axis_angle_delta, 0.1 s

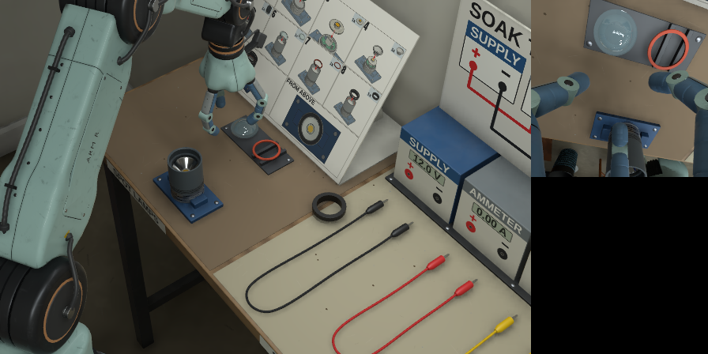R 532 -149 86, -1 0 -100, -86 -52 1, 64, tips 0 -40 147, 34 19 146, -35 20 147. Base. Camera -595 -373 1169, 67 9 -73, 14 -99 0

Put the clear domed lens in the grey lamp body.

position: 3.1 -1.4 -1.8; rotation: -0.10 -0.26 -0.96 2.3; gripper: 6.4; thumb: 0.0 0.0 0.0; index: 0.0 0.0 0.0; middle: 0.0 0.0 0.0
